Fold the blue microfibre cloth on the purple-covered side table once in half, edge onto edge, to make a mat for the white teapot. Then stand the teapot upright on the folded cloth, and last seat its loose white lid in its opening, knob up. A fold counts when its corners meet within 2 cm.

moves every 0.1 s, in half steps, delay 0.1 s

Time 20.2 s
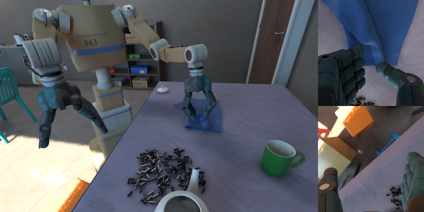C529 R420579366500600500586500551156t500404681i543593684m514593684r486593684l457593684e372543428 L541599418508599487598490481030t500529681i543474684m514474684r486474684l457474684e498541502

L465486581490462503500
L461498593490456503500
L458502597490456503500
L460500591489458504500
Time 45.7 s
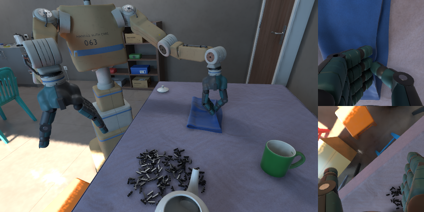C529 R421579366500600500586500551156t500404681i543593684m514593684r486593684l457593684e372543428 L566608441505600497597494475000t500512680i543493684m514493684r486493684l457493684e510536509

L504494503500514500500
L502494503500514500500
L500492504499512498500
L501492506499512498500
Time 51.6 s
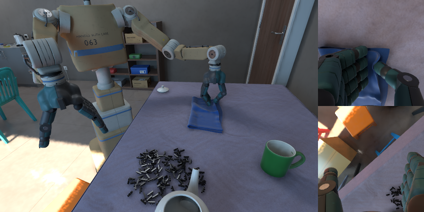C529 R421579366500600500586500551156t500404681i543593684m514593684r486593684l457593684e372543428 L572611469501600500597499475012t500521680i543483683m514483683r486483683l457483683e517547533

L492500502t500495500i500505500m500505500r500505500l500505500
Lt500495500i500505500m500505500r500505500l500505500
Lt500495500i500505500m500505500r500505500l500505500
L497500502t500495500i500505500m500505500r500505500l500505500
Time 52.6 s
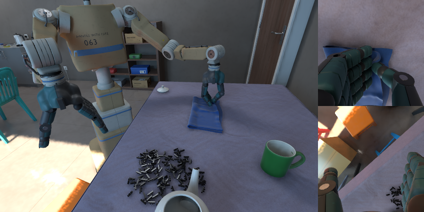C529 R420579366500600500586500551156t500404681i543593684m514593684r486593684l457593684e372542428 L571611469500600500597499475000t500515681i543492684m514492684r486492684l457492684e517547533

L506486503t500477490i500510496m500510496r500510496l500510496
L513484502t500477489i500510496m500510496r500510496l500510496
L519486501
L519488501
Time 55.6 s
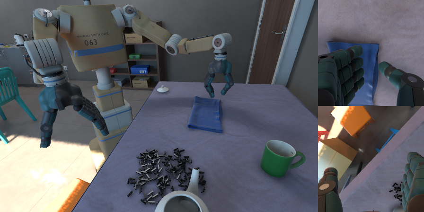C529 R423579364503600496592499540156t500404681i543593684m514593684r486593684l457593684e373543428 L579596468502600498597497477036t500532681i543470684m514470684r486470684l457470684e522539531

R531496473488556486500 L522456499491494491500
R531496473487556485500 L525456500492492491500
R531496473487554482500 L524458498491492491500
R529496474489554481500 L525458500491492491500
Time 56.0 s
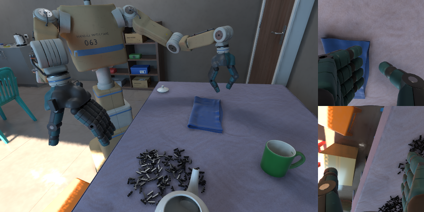C529 R431579357509598484599490494156t500404681i543593684m514593684r486593684l457593684e376542429 L586587467510599492598489484037t500533681i543470684m514470684r486470684l457470684e525536535

R530496476491554480500 L523458501490494490500
R530494476490554478500 L524458498491494489500
R530494476491552475500 L525462500492492491500
R531492478491552475500 L524462498491492491500
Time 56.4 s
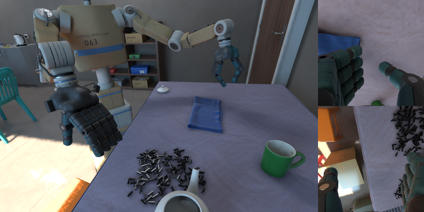C529 R438579351515595473586474456156t500404681i543593684m514593684r486593684l457593684e378543431 L592579466517597486598481490038t500533681i543470684m514470684r486470684l457470684e527533537

R531494478492552473500 L525462500490494490500
R531492478492550470500 L525464500490492490500
R530494481494550469500 L524466498491492491500
R532492480496550468500 L524466498491492491500
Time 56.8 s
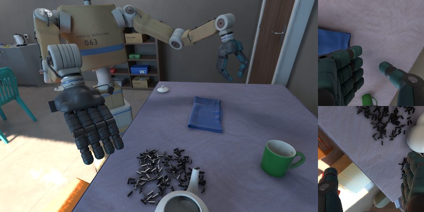C529 R446578346521590461556456429156t500404681i543593684m514593684r486593684l457593684e381544433 L598572466525595480597474497038t500533681i543470684m514470684r486470684l457470684e529531539

R533494481498548467500 L525468500491494489500
R532492484497546465500 L524470498491494489500
R532492484497544463500 L524470498490492490500
R531492485499544462500 L527470499490492490500
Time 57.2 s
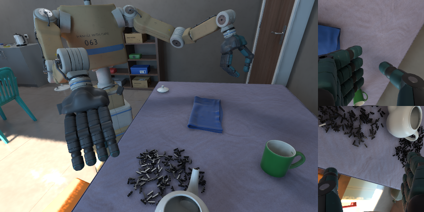C529 R453577342525584452520447417156t500404681i543593684m514593684r486593684l457593684e383544434 L604567465531592476595469503038t500533681i543470684m514470684r486470684l457470684e530530541

R532494487500544459500 L527474499490492490500
R535494489500542459500 L525476500490492490500
R534494490502540458500 L525478500490492490500
R534492490502538455500 L527478499491492489500
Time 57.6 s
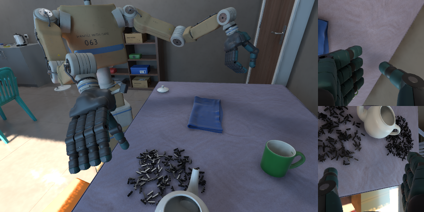C529 R461576338532576443476449418156t500404681i543593684m514593684r486593684l457593684e386545436 L611562464539588471592463511038t500533681i543470684m514470684r486470684l457470684e531528542

R533494493504538454500 L527478499491492489500
R532494496506536453500 L524480498490492490500
R533494498508532452500 L525482500490492490500
R534494499508530452500 L525482500490492490500
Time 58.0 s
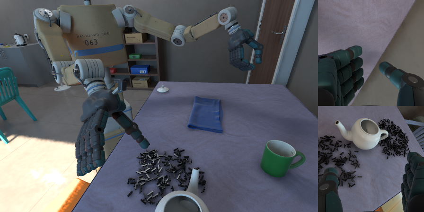C529 R470575335539565435435470431156t500404681i543593684m514593684r486593684l457593684e388547440 L618558463548582468588457520038t500533681i543470684m514470684r486470684l457470684e531528543

R532492500508528452500 L524484498490494490500
R529492502507526455500 L521486497492494491500
R525494504507522459500 L520488498493494492500
R525492504507518464500 L517486497493494492500
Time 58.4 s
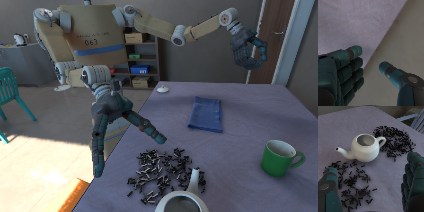C529 R478574335546555430416500445156t500404681i543593684m514593684r486593684l457593684e390548442 L624555462555576465584453528038t500533681i543470684m514470684r486470684l457470684e531527543

R521492504507516468500 L514488501493494492500
R517492506507512471500 L512488500494496494500
R508494507504506482500
R499496503 L498492501498500497500
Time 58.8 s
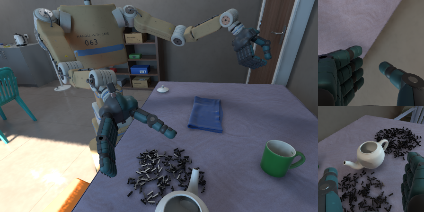C529 R483573335549548428413521455156t500404681i543593684m514593684r486593684l457593684e391548443 L628554462559573464581451532038t500533681i543470684m514470684r486470684l457470684e531527543

hold
hold
hold
hold
hold
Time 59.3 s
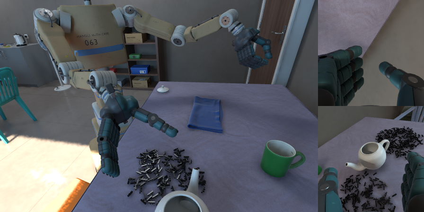C529 R483573335550547427414523455156t500404681i543593684m514593684r486593684l457593684e391549444 L628554462560572464580450532038t500533681i543470684m514470684r486470684l457470684e531528543

Re509492492 Le500498479
R497494502
Re511498491 L497494502e501502481
Re510500490 Le503502480
Re509504491 Le503504480
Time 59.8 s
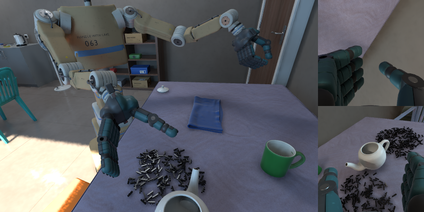C529 R483573335550547427414523455156t500404681i543593684m514593684r486593684l457593684e392550443 L628554462560572464580450532038t500533681i543470684m514470684r486470684l457470684e532529543

Re510502490 L497492502e503504480
Re510504490 Le503506480
Re510508490 Le503508480
R497494502e510510490 Le503510480
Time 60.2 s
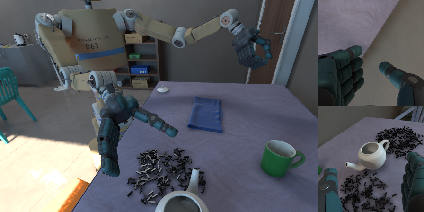C529 R483573335550547427414523455156t500404681i543593684m514593684r486593684l457593684e392555442 L628554462560572464580450532038t500533681i543470684m514470684r486470684l457470684e533532543

Re510510490 Le504510479
Re509512488 Le504512479
Re511514487 L495494503e504512479
Re511516487 Le504514479
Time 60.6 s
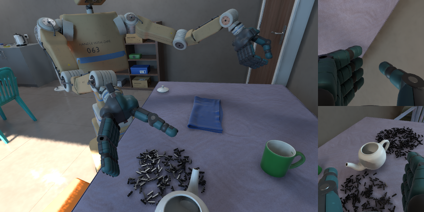C529 R483573335550547427414523455156t500404681i543593684m514593684r486593684l457593684e392559442 L628554462560572464580450532038t500533681i543470684m514470684r486470684l457470684e534534542

Re511516487 Le506514478
R496494500e512518484 Le505516476
Re512520484 L497494502e505516476
Re512520484 Le505516476
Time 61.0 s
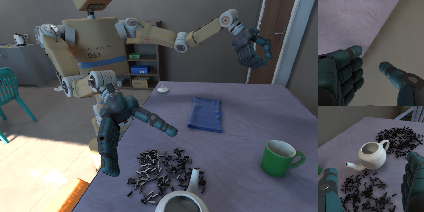C529 R483573335550547427414523455156t500404681i543593684m514593684r486593684l457593684e393567439 L628554462559572464580450532038t500533681i543470684m514470684r486470684l457470684e536539541

Re512520484 Le505516476
Re514520483 Le504518475
Re514520483 Le504518475
R498496501500502500500e514520483 Le504518475
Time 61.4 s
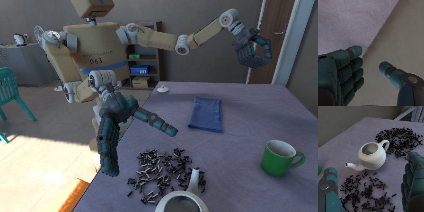C529 R483573335550547428413523455156t500404681i543593684m514593684r486593684l457593684e394574436 L628554462559572464580450532038t500533681i543470684m514470684r486470684l457470684e538543540

Re514520483 Le504518475
Re511522482 Le504518475
Re510520481 Le503518473
Re510520481 Le503518473
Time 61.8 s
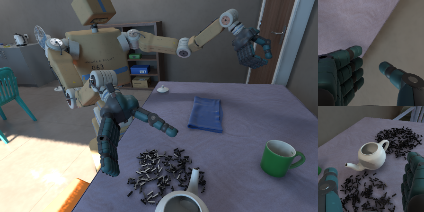C529 R483573335549547427413523456156t500404681i543593684m514593684r486593684l457593684e395578434 L628554462559572464580450532038t500533681i543470684m514470684r486470684l457470684e539547539

R497494502e512520480 Le503518473
Re512520480 Le503518473
Re512520480 Le505518472
Re512518480 Le504518470
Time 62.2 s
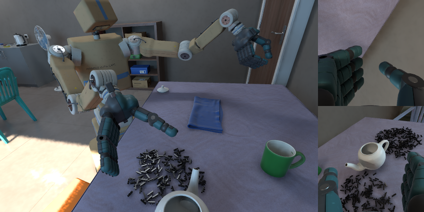C529 R483573335549547427413523456156t500404681i543593684m514593684r486593684l457593684e396585430 L628553462559572464580450533038t500533681i543470684m514470684r486470684l457470684e540551537

Re512518480 Le502518471
Re512518480 Le502518471
Re512518480 Le502518471
Re512518480 Le501518469
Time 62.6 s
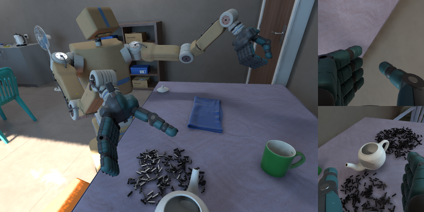C529 R483573335549547427413523456156t500404681i543593684m514593684r486593684l457593684e398590426 L628553462559572464580450533038t500533681i543470684m514470684r486470684l457470684e542555534

Re512518480 Le501518469
R498496501e513516479 Le501518469
Re513516479 L496494505e501516469
Re512516480 Le500516468
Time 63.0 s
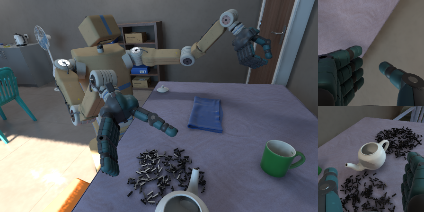C529 R483573335549547427413523456156t500404681i543593684m514593684r486593684l457593684e400595422 L628553462559572464580450533038t500533681i543470684m514470684r486470684l457470684e543558531

Re513516481 Le499516466
Re513516481 Le499516466
Re513516481 Le499516466
Re513516481 L497496502e499516466
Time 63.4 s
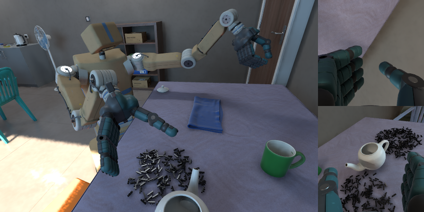C529 R483573335549547427413523456156t500404681i543593684m514593684r486593684l457593684e403600416 L628553462559572464580450533038t500533681i543470684m514470684r486470684l457470684e544563526

Re513516481 Le498516464
R497496499e514516481 Le498516464
Re514516481 Le498514464
Re512514484 L497498502e498512467
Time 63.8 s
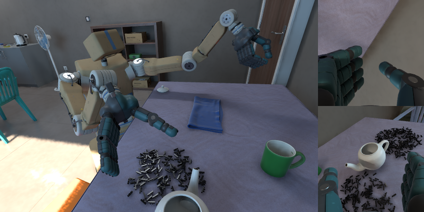C529 R483573335549547427413523456156t500404681i543593684m514593684r486593684l457593684e404603413 L628553462559572463580450532038t500533681i543470684m514470684r486470684l457470684e544565522

R497496502e511512487 Le497510470
Re510510490 Le496508472
Re509510491 Le496508472
Re509510492 Le494508473
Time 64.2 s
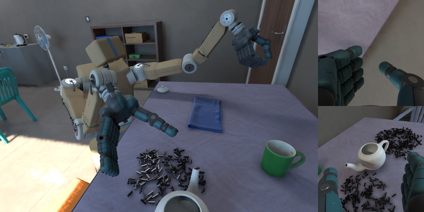C529 R483573335549547427413523456156t500404681i543593684m514593684r486593684l457593684e406606409 L628553462559572463581450532038t500533681i543470684m514470684r486470684l457470684e544567518

Re509510492 Le495506475
R497500499e508508493 Le495506475
Re506508494
Re507508496 Le495506480
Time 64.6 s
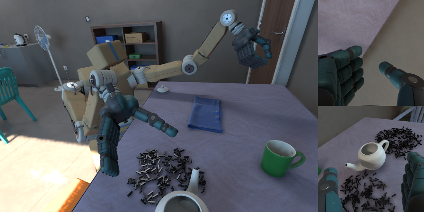C529 R483573335549547427413523456156t500404681i543593684m514593684r486593684l457593684e408608407 L628553462559572463581450532038t500533681i543470684m514470684r486470684l457470684e544568515

hold
Re505506497 L497500499e496504481
Le493502483
hold
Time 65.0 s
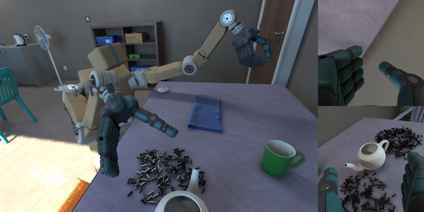C529 R483573335550547427413523456156t500404681i543593684m514593684r486593684l457593684e409609406 L628553462559572463580450533038t500533681i543470684m514470684r486470684l457470684e543568514

R498498501 L496498500
L495498503
hold
hold
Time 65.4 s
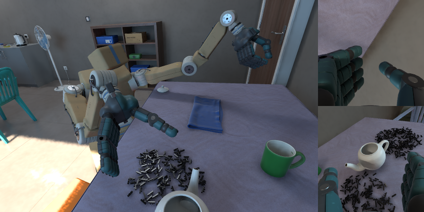C529 R483573335549547427413523456156t500404681i543593684m514593684r486593684l457593684e409609406 L628554462559572464580450533038t500533681i543470684m514470684r486470684l457470684e543569513

hold
hold
R510512481500498500500
R523526459
R529536449499498498500
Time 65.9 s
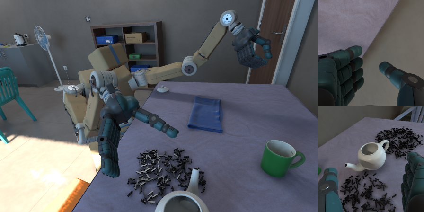C529 R484574334550547427413523455156t500404681i543593684m514593684r486593684l457593684e409609406 L628554462559572464580450533038t500533681i543470684m514470684r486470684l457470684e543569513

R528534452499498498500
R525530454499498498500
R523524459
R520524466499498498500
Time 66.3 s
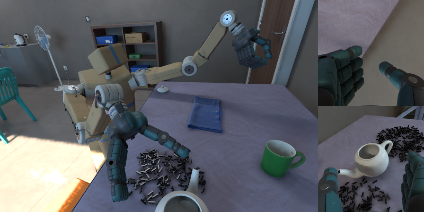C529 R491582323551548428414523454156t500404681i543593684m514593684r486593684l457593684e409608406 L628554462559572464580450532038t500533681i543470684m514470684r486470684l457470684e543569513

R515520473
R507510484
L497496502
hold
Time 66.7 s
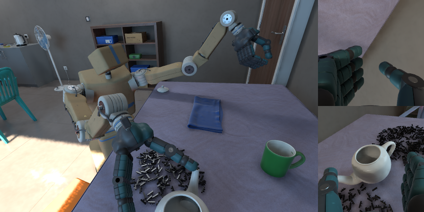C529 R495587316552547429415523453156t500404681i543593684m514593684r486593684l457593684e410606406 L628554462559572464580450533038t500533681i543470684m514470684r486470684l457470684e543569513

hold
R506502490
R515508478
R520512475
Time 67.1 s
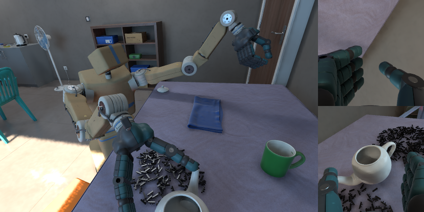C529 R496587315552547429415523453156t500404681i543593684m514593684r486593684l457593684e411604406 L628554462559572464580450533038t500533681i543470684m514470684r486470684l457470684e543569513

R517514477
R515516478
R513518479
R513520481
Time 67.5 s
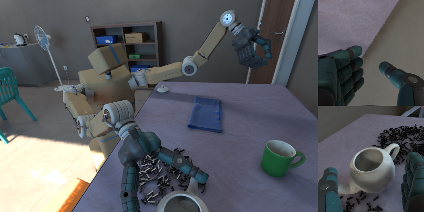C529 R500591309552547429415523453156t500404681i543593684m514593684r486593684l457593684e413600407 L628554462559572464580450533038t500533681i543470684m514470684r486470684l457470684e543569513

R509522483
R505520488
R502516492
R499508498
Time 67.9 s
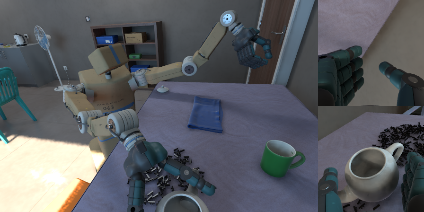C529 R503596305552547429415523453156t500404681i543593684m514593684r486593684l457593684e415595408 L628554462559572464580450533038t500533681i543470684m514470684r486470684l457470684e543569513

hold
R492498507500498500500
hold
hold
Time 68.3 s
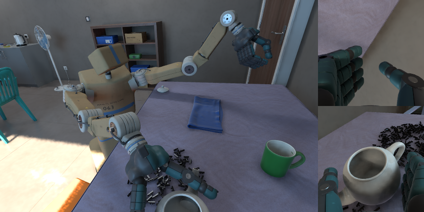C529 R504597304552547429415523453156t500404681i543593684m514593684r486593684l457593684e415594408 L628554462559572464580450533038t500533681i543470684m514470684r486470684l457470684e543569513

Rt500502500i500497500m500497500r500497500l500497500
Rt500508500i500492500m500492500r500492500l500492500
Rt500511500i500488500m500488500r500488500l500488500
Rt500511500i500489500m500489500r500489500l500489500
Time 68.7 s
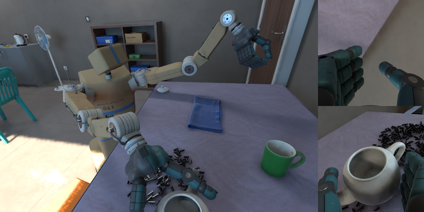C529 R504597304552547429415523453150t500410681i543586684m514586684r486586684l457586684e415594408 L628554462559572464580450533038t500533681i543470684m514470684r486470684l457470684e543569513

Rt500510499i500489500m500489500r500489500l500489500
Rt500510499i500489500m500489500r500489500l500489500
Rt500510499i500489500m500489500r500503500l500489500
Rt500498500i500489500m500489500l500489500
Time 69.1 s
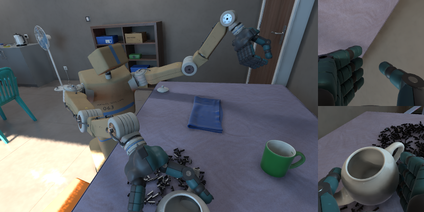C529 R504597304552547429415523453131t500418680i543575684m514575684r486576684l457575684e415594408 L628554462559572464580450532038t500533681i543470684m514470684r486470684l457470684e543569513

R495494507i500488500m500489500l500489500
Rt500498501
Rt500506501i500501500m500500501r500501500l500500501
Rt500516502i500498500m500498500r500500501l500498500
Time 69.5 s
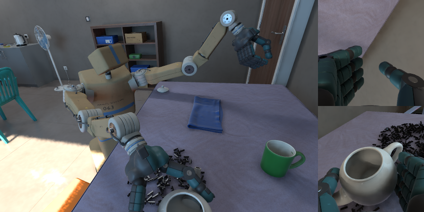C529 R504597304552547429415523453132t500414680i543572684m514572684r486572684l457572684e415594408 L628554462559572464580450532038t500533681i543470684m514470684r486470684l457470684e543569513

Rt500523504i500495501m500495501r500497501l500495501
Rt500523503i500492501m500492501r500493501l500492501
R491496505r500491501
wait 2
Rr500490501
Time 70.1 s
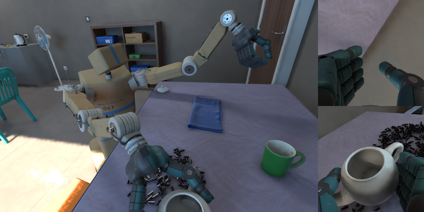C529 R504597304552547429415523453129t500420680i543575684m514575684r486575684l457575684e415594408 L628554462559572464580450532038t500533681i543470684m514470684r486470684l457470684e543569513

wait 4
R492484507
R491472508
R490460510
R490456515
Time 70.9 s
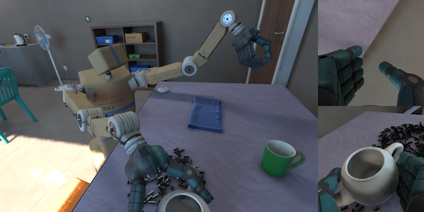C529 R504595303552548429415523453129t500420680i543575684m514575684r486575684l457575684e415591408 L628554461559572464580450532038t500533681i543470684m514470684r486470684l457470684e543569513

R489456518
R488462516
R491476512
hold
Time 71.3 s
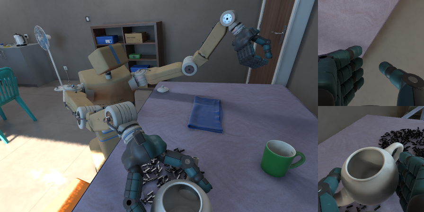C529 R503588305552547429415523453129t500420680i543575684m514575684r486575684l457575684e415589408 L628554462559572464580450533038t500533681i543470684m514470684r486470684l457470684e543569514

R494496506
hold
hold
R485484522
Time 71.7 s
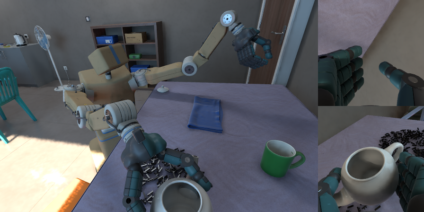C529 R503587305552547429415523453129t500420680i543575684m514575684r486575684l457575684e415588408 L628554462559572464580450532038t500533681i543470684m514470684r486470684l457470684e543569513

R480476539499498498500
R489474559499490498500
R506478572499480498500
R523484581502474499500
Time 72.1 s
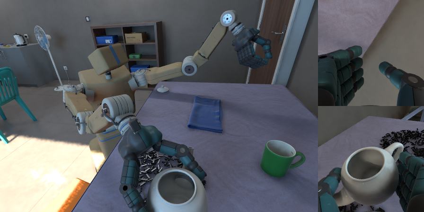C529 R501584314556546431417523448129t500420680i543575684m514575684r486575684l457575684e413600407 L628554462559572464580450532038t500533681i543470684m514470684r486470684l457470684e543569513

R533488583502472499500
R535488583502470499500
R534490584502468499500
R534488584502468499500
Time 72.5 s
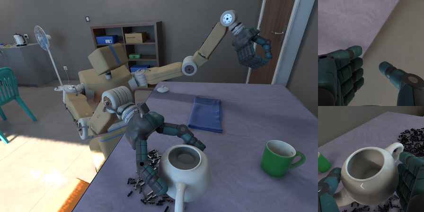C529 R508582330567547442428523435129t500420680i543575684m514575684r486575684l457575684e413604407 L628554462559572464580450532038t500533681i543470684m514470684r486470684l457470684e543569513

R535490583502468499500
R535492583500470500500
R534494584500470500500
R535492583502468499500
